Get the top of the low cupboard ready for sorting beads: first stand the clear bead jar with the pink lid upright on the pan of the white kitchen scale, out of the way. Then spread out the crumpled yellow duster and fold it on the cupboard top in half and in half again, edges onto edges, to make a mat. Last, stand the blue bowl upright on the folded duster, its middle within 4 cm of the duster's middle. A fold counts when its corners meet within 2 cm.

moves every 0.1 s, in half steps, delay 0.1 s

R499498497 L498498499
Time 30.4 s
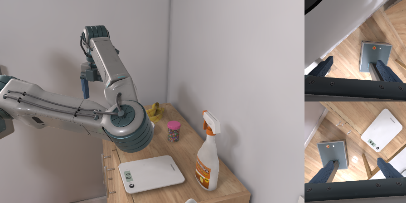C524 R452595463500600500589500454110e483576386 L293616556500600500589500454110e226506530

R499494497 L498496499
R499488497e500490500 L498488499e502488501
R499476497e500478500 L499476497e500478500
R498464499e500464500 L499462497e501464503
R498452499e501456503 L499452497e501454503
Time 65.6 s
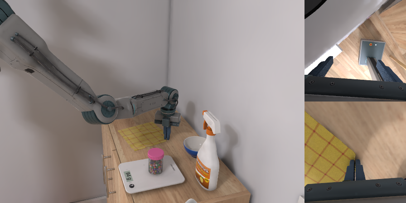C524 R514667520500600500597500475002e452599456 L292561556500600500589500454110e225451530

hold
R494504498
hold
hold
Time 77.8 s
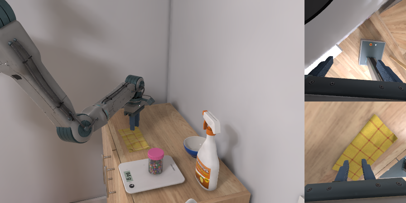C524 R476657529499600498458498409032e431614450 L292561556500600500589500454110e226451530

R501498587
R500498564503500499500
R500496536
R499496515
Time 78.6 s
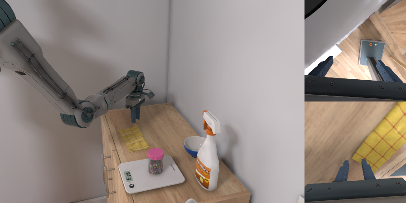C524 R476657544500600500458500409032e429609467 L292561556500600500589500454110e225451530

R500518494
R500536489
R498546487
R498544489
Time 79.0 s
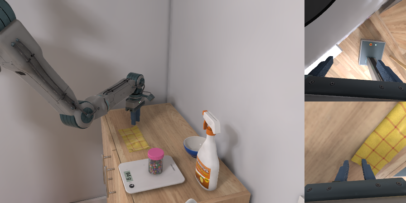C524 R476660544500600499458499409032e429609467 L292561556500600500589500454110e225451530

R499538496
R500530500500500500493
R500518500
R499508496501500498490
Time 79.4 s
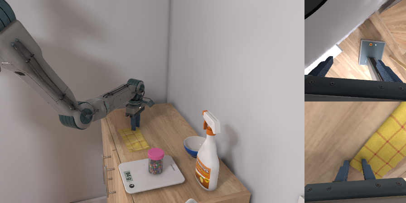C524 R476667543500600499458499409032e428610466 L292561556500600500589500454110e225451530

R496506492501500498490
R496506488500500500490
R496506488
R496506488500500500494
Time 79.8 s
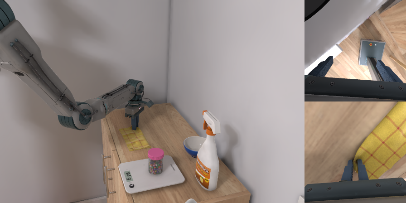C524 R476667543501600500458500409012e428610466 L292561556500600500589500454110e225451530

R497506486500500500494
R496506488
R497506486
R496506488
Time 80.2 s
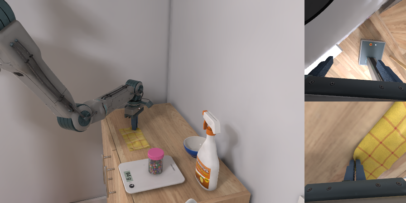C524 R475667541501600500458500409004e427611464 L292561556500600500589500454110e225451530

R496506488
R496506488
hold
hold
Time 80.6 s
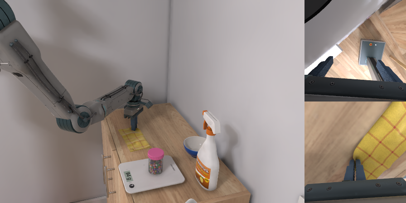C524 R475667540501600500458500409004e427612463 L292561556500600500589500454110e225451530

hold
R500496487499488502500
R501486479499474502500
R504470472500456500500
R505458468500444500500
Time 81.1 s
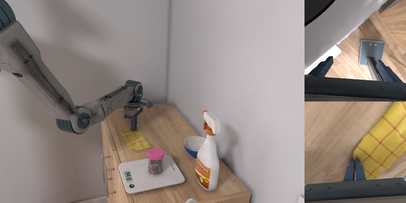C524 R475667539500600500464500407004e427612461 L292561556500600500589500454110e225451530

R505454462500436500500
R507456458500434500500
R509460457500434500500
R510468455499434502500
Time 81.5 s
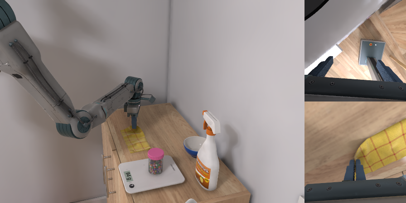C524 R476659533501600500498500400004e429613455 L292561556500600500589500454110e225451530

R512474453499434502500
R513478452500434500500
R516484449500434500500
R516490449500434500500
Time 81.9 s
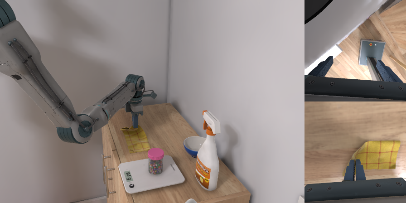C524 R478655525500600500537500407004e432614448 L292561556500600500589500454110e225451530

R519498447500434500500
R520504450500434500500
R523514449499436502500
R524520451499440502500
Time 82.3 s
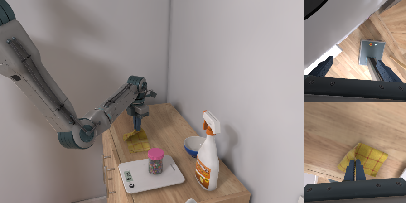C524 R481654517500600500570500428004e436613439 L292561556500600500589500454110e225451530

R519522458500450500500
R516518467500462500500
R509512482500476500500
R503504491
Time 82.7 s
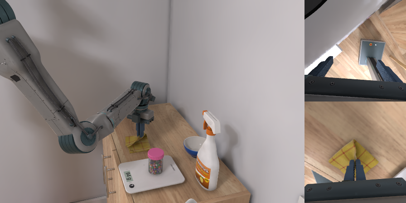C524 R484658510500600500588500453004e439612432 L293561556500600500589500454110e225451530

hold
hold
R501498498
hold
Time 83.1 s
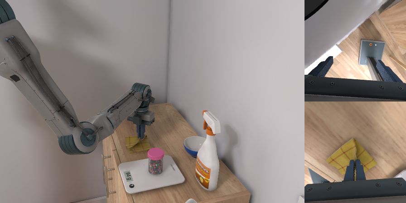C524 R485659509500600500591500458004e439612431 L292561556500600500589500454110e226451530

hold
R509502486500502500500
R518504473500504500500
R524508462500506500500
R525512460502506501500
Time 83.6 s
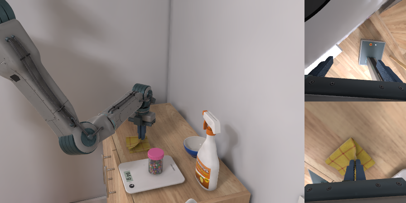C524 R486659507500600500590500457004e440612429 L292561556500600500589500454110e225451530

R522518468502506501500
R514522478
R508516490501502498500
hold
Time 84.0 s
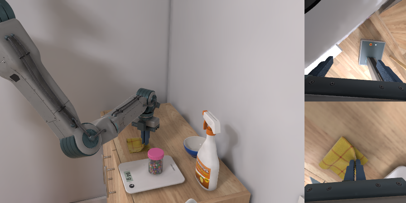C524 R490662501500600500589501454004e442610424 L293561556500600500589500454110e225451530

R499502497
hold
hold
hold
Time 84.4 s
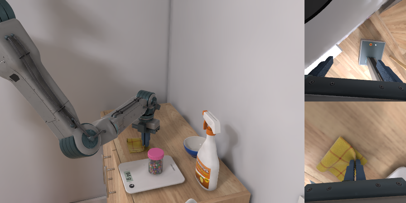C524 R490664501500600500589500454004e442610424 L292561556500600500589500454110e226451530

R501498498500500500519
hold
R498498499
hold
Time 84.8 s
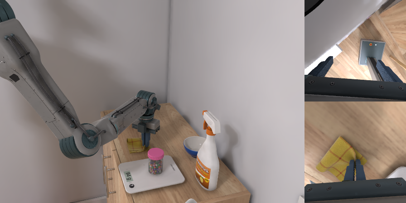C524 R490664501500600500589500454004e442610424 L292561556500600500589500454110e226451530

hold
hold
R506492496
R519484490
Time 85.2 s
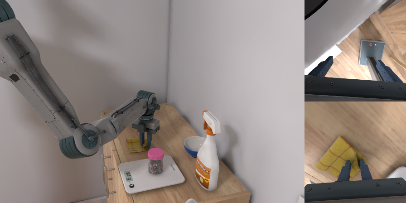C524 R490664501500600500589500454023e442610424 L292561556500600500589500454110e226451530

R529482485
R532492482
R527504484
R519514490
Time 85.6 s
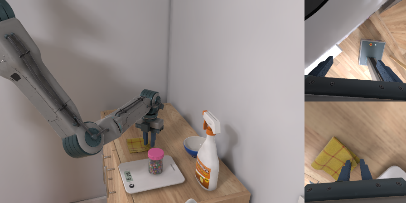C524 R495662499500600500589500454023e445608422 L292561556500600500589500454110e225451530

R508520494
R501522498
R496518501
hold
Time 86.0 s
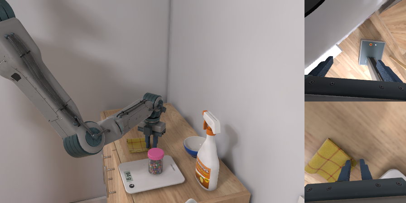C524 R496665498500600500589500454023e445608422 L293561556500600500589500454110e225451530

R496492499
R498466499
R489436502500500500531
R469410508
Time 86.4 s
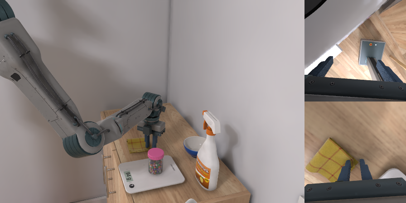C524 R496664498500600500589500454023e445608422 L292561556500600500589500454110e226451530

R448402513500500500540
R434402519500500500540
R434416519499500502540
R443432518499500502540
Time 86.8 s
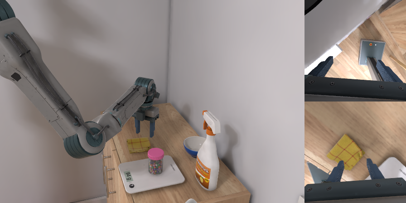C524 R488648501501600500589500454063e446607421 L292561556500600500589500454110e226451530

R462454512499500502540
R481476506500498500540
R493490502500500500540
R496496499500500500540
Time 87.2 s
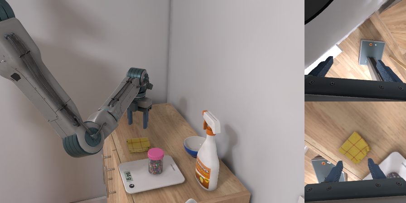C524 R481641503500600500589500454063e445608423 L292561556500600500589500454110e226451530

R499496497500500500540
R499496497500500500535
hold
hold
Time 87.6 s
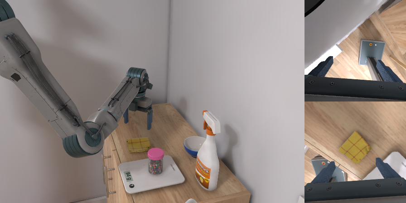C524 R481640503500600500589500454103e445609423 L292561556500600500589500454110e226451530

hold
hold
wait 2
R527502495500498494489
R558504491500498487472
